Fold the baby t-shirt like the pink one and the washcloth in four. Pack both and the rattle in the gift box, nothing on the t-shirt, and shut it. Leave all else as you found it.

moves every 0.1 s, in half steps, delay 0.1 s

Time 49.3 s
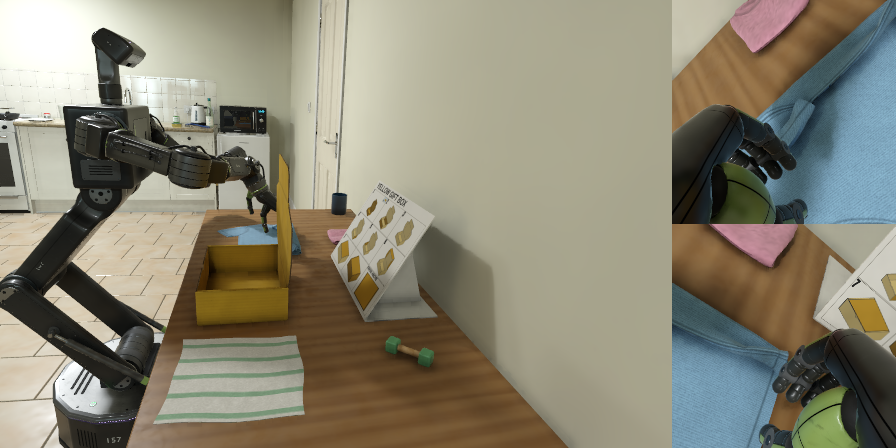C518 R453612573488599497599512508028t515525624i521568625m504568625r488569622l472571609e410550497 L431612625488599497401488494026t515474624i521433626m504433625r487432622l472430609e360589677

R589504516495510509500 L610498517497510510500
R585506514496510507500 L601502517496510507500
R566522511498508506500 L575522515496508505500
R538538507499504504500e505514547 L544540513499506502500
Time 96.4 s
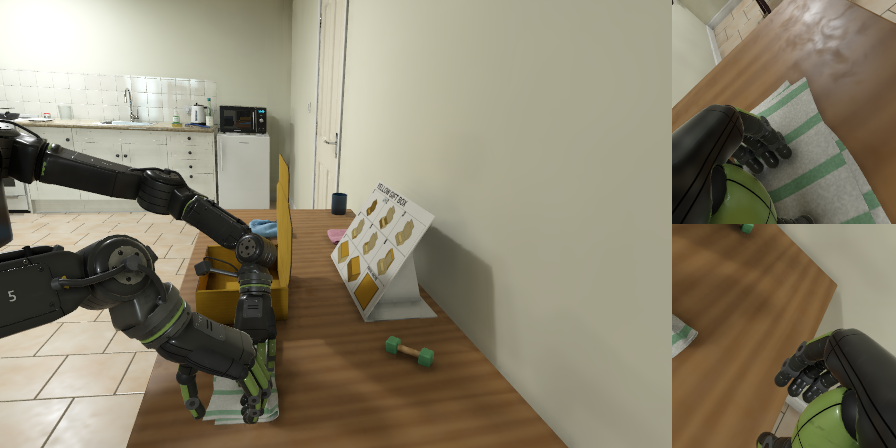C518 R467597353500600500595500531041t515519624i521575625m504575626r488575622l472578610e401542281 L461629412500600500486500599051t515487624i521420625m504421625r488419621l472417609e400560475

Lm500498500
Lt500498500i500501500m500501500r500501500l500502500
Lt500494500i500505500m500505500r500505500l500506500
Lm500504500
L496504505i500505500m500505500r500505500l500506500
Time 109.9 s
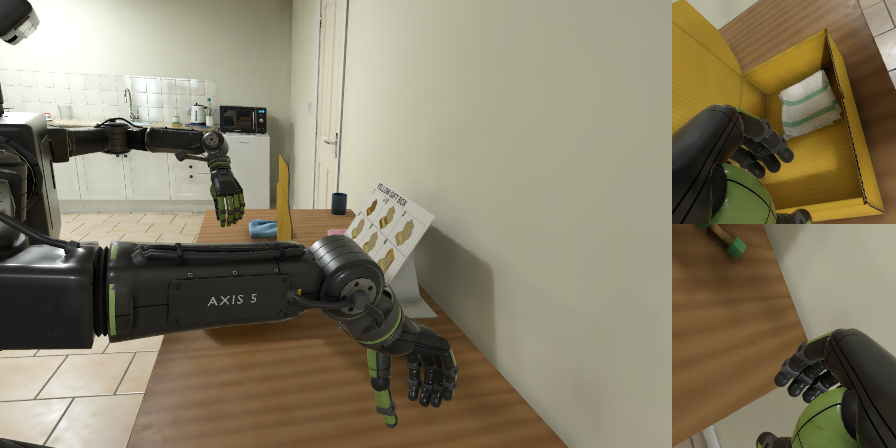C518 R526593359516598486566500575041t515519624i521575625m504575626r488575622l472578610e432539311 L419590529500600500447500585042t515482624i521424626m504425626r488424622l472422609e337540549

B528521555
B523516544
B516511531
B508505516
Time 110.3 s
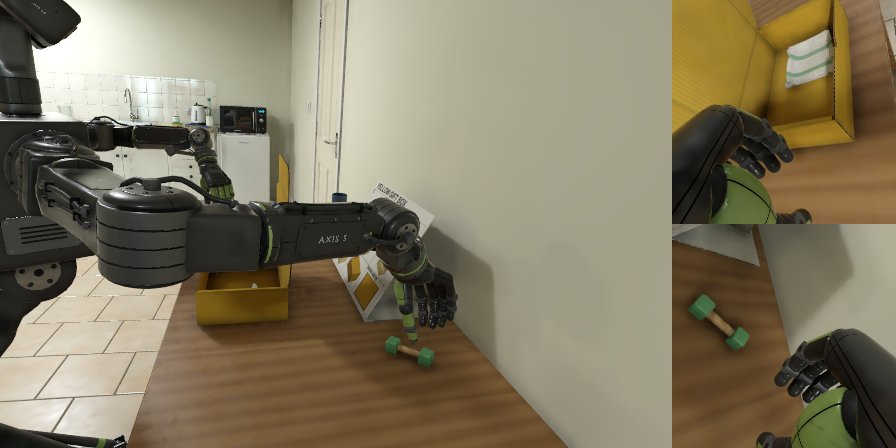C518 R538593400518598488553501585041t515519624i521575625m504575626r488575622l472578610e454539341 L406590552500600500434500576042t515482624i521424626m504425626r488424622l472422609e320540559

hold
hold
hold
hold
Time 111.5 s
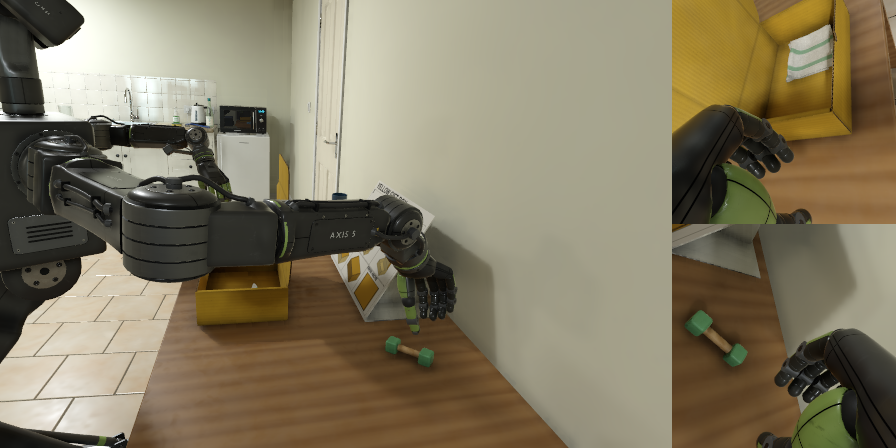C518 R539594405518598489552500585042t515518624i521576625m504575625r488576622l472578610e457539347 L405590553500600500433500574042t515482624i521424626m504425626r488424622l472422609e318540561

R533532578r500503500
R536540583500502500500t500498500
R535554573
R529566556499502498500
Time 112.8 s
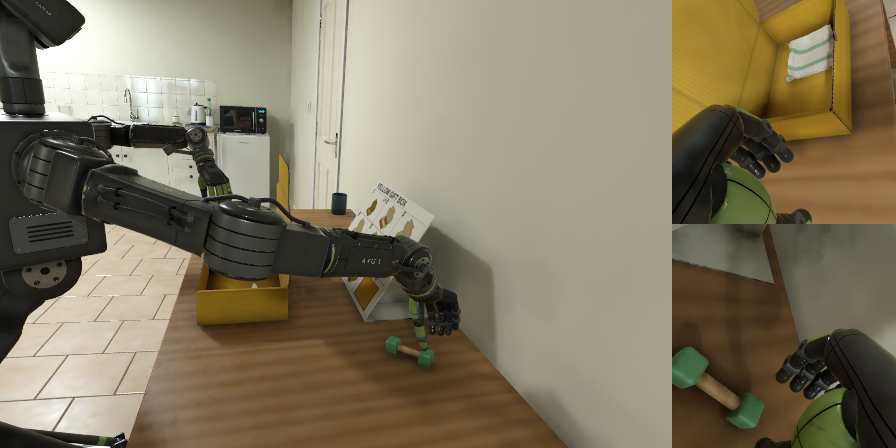C518 R550618426518598488554500584050t515514624i521579625m504580625r488580622l472582610e471549370 L405590554500600500433500574042t515482624i521424626m504425626r488424622l472422609e318540561

R499538498e504512516
R498520499
hold
hold
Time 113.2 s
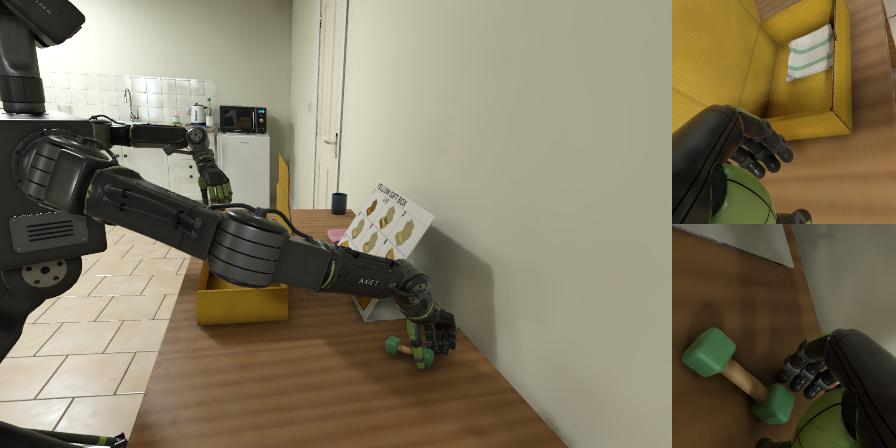C518 R550627426518598488554501584050t515514624i521579625m504580625r488580622l472582610e471553373 L405590554500600500433500574042t515482624i521424626m504425626r488424622l472422609e318540561

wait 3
Rt500505500i500495500m500496500r500495500l500497500
hold
Rt500505500m500496500r500495500l500497500
Rt500504500i500495500m500496500r500494500l500497500
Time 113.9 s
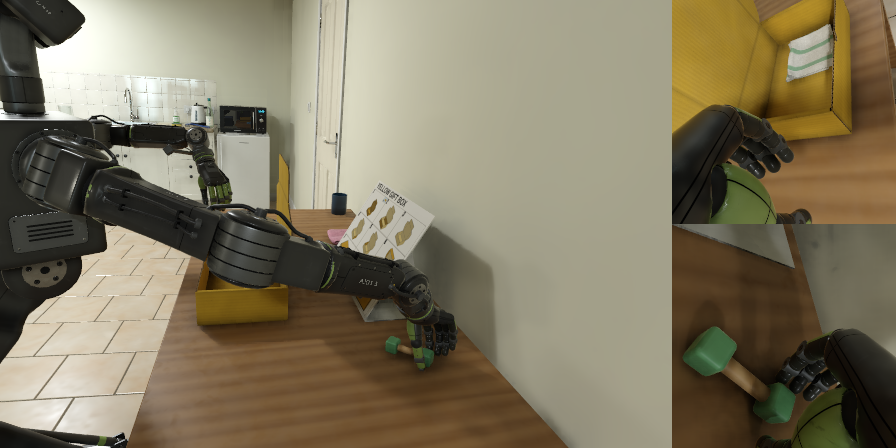C518 R550627426518598488554500584044t515517624i521576625m504577625r488576622l472579610e471553372 L405590554500600500433500574042t515482624i521424626m504425626r488424622l472422609e318540561

Rt500504500m500496500r500494500l500496500
Rt500504500i500496500m500496500r500494500
Rt500504500i500496500m500496500r500494500l500496500
Rt500504500i500496500m500496500r500494500l500496500
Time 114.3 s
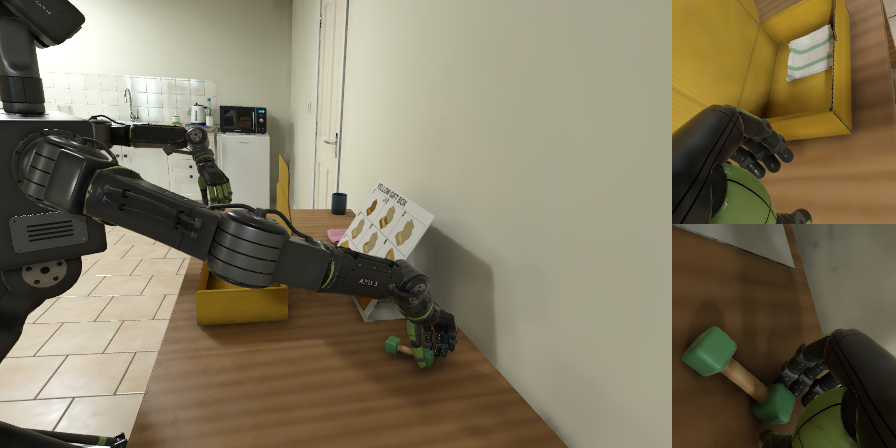C518 R550627426518598488554500584035t515522624i521571625m504572625r488569622l472575610e471553372 L405590554500600500433500574042t515482624i521424626m504425626r488424622l472422609e318540561

Rt500504500i500496500m500496500r500494500l500496500
Rt500504500i500496500m500496501r500494500l500495500
Rt500504500i500496500m500496501r500494500l500495500
Rt500499500i500501500m500496500r500494500l500494500
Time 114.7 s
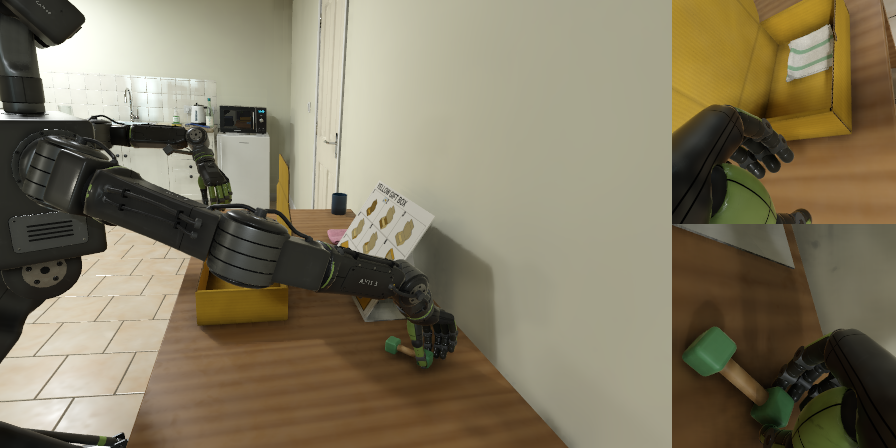C518 R550627426518598488554500584027t515526624i521567625m504568625r488562622l472571610e471553372 L405590554500600500433500575042t515482624i521424626m504425626r488424622l472422609e318540561

Rt500499500i500501500m500494500r500494500l500494500
Rt500506499i500497499m500499499r500502500l500495500
Rt501514497i500493499m501498499
Rt501516496i500492498
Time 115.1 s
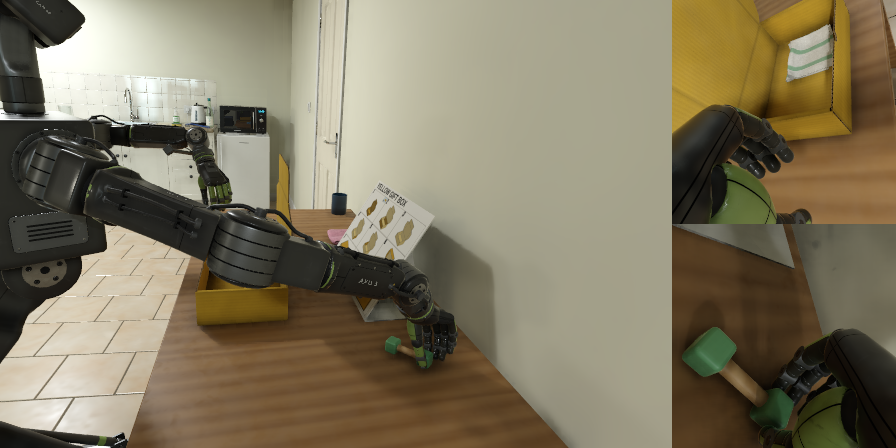C518 R550627426518598488554500584026t515525625i521567625m503564626r488556622l472563610e471553372 L405590554500600500433500574042t515482624i521424626m504425626r488424622l472422609e318540561

Rt501512497i499494499
Rt501512497i499493498m500496498
hold
R498480499t501512497i500492498m500495498
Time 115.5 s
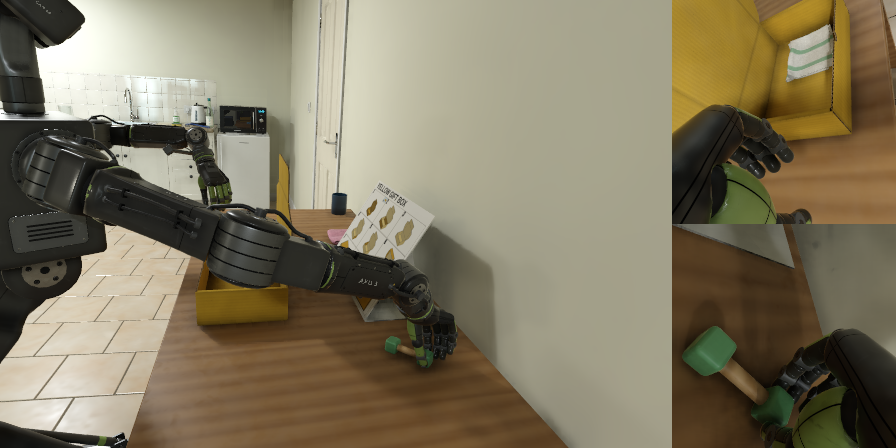C518 R550627426518598488554500584024t515528624i521567626m504566626r488560622l472562610e471553372 L405590554500600500433500574042t515482624i521424626m504425626r488424622l472422609e318540561

R498448499t501513497
R493416494
R485402487i499492498
R477406471t501515496i499491498
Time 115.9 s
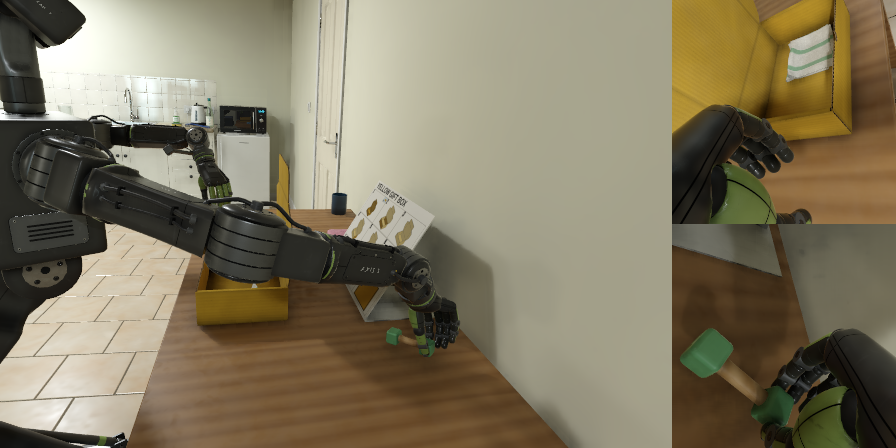C518 R550618426518598488554500584023t515528624i521566625m504566625r488561622l472562610e470549369 L405590554500600500433500575042t515482624i521424626m504425626r488424622l472422609e318540561

R470420452501498502500
R465434436t502517495i500490497m500495498
R459446428500498500500
R461456433500498500500
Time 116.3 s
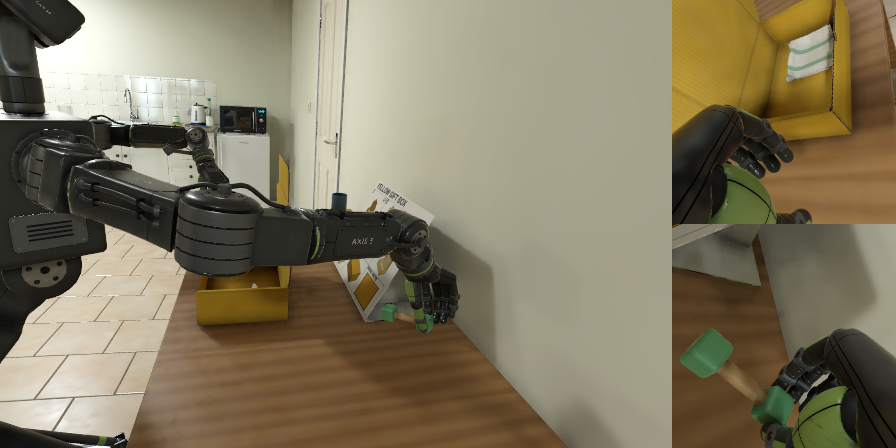C518 R545601416518598489553500585023t515528624i521566626m504566625r488561622l472562610e464542356 L405590554500600500433500574042t515482624i521424626m504425626r488424622l472422609e318540561

R468464445
R479474465
R490488485
hold
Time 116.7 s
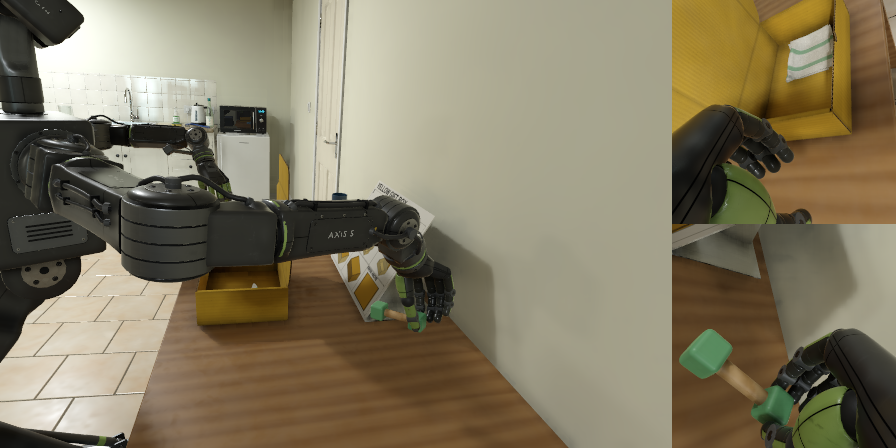C518 R538593404518598489552500585023t515528624i522566625m504566625r488561622l472562610e457539346 L405590553500600500433500574042t515482624i521424626m504425626r488424622l472422609e318540561

hold
hold
B500502499
B501507495
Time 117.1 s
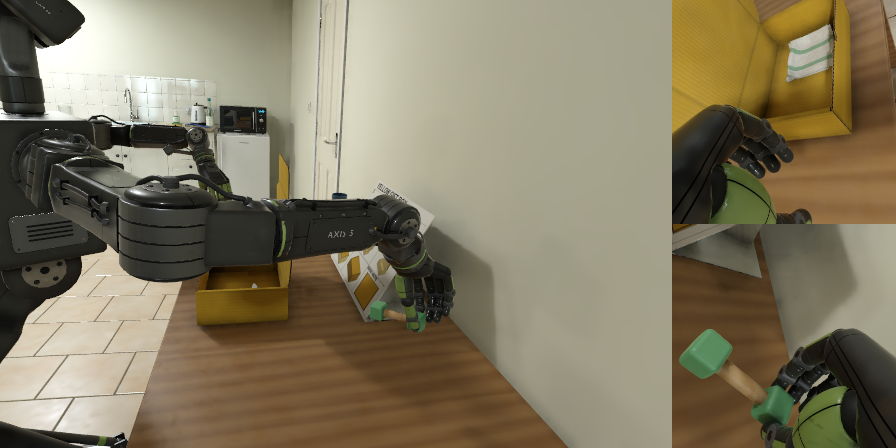C518 R538593404518598489552500585023t515528624i522566625m504566625r488561622l472562610e457539346 L405590554500600500433500575042t515482624i521424626m504425626r488424622l472422609e318540561

B503516490
B505525485
B507533480
B508540475
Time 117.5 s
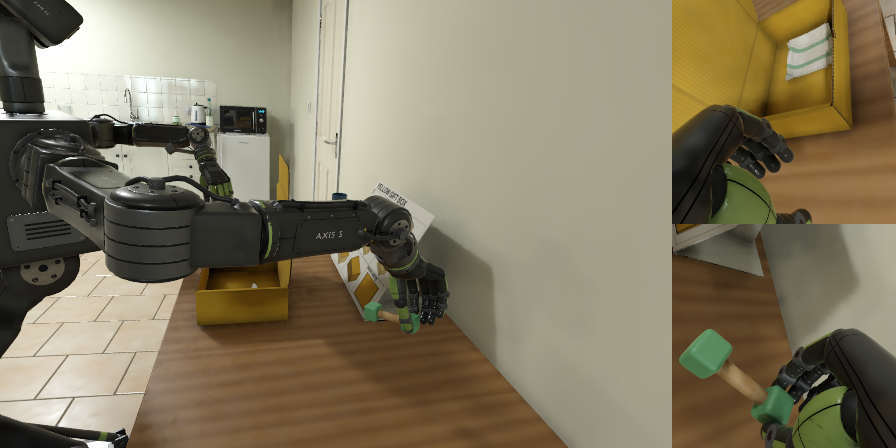C518 R534594404517598489555500584023t515528624i522566625m504566625r488561622l472562610e451539349 L405590557500600500435500576042t515482624i521424626m504425626r488424622l472422609e318540567

B509547471
B511553467
B512558463
B513562461
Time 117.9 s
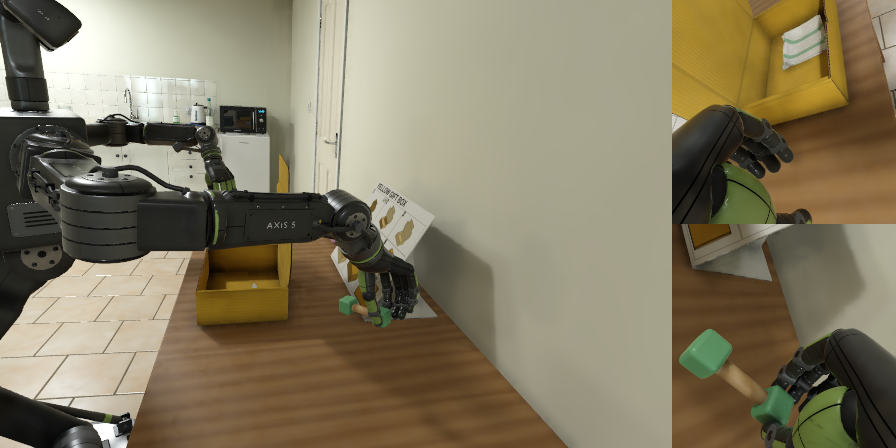C518 R521593406516598487562500579023t515528624i522566625m504566625r488561622l472562610e434539358 L405590570500600500442500581042t515482624i521424626m504425626r488424622l472422609e320540587

B514566459
B515569457
B515570456
B515570456
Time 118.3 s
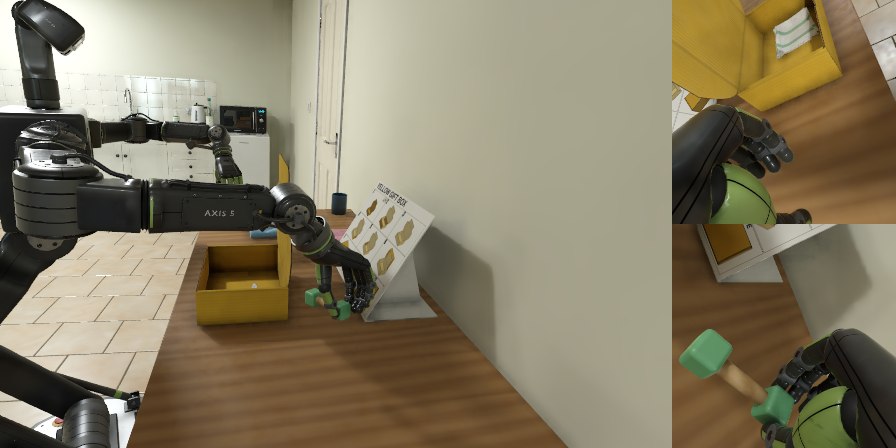C518 R503593411515598485571500571023t515528624i522566625m504566625r488561622l472562610e410539374 L408590588500600500452500588042t515482624i521424626m504425626r488424622l472422609e325540615

B515569457
B514567458
B514564460
B513560462
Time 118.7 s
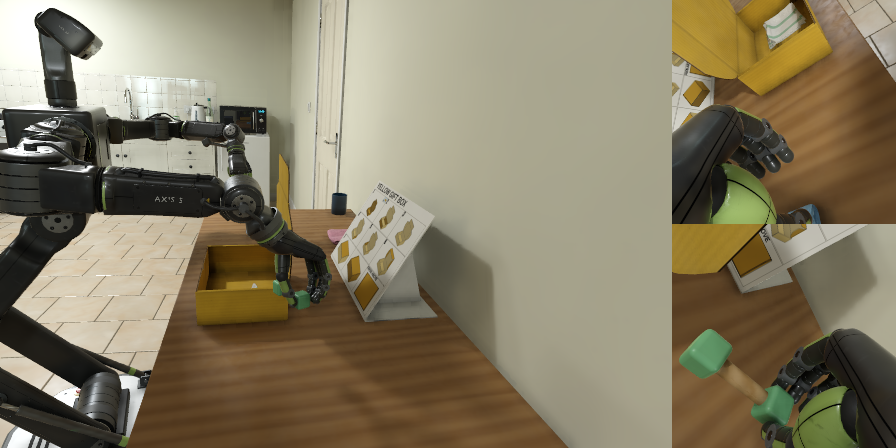C518 R484593419513598483579500561023t515528624i522566625m504566625r488561622l472562610e388539394 L413590607500600500464500593042t515482624i521424626m504425626r488424622l472422609e335540644

B512556465
B510550469
B509544473
B507536477
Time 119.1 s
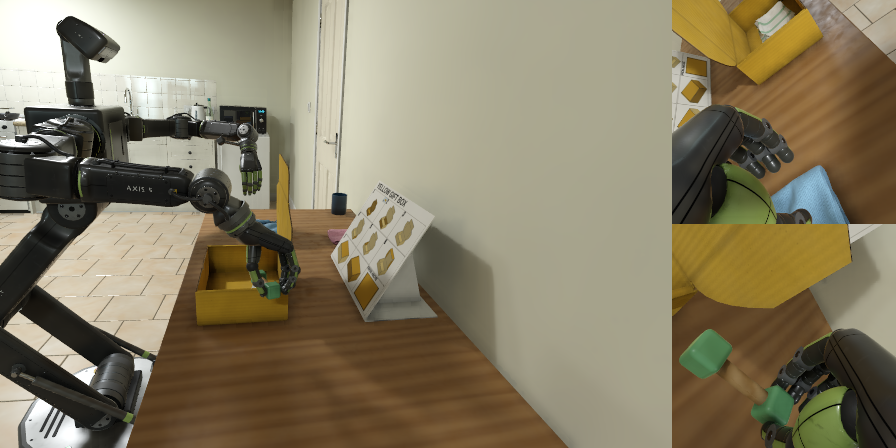C518 R470593428511598482585500552023t515528624i522566625m504566625r488561622l472562610e372539412 L419590621500600500474500597042t515482624i521424626m504425626r488424622l472422609e345540667

B505529482
B504521487
B502512492
hold
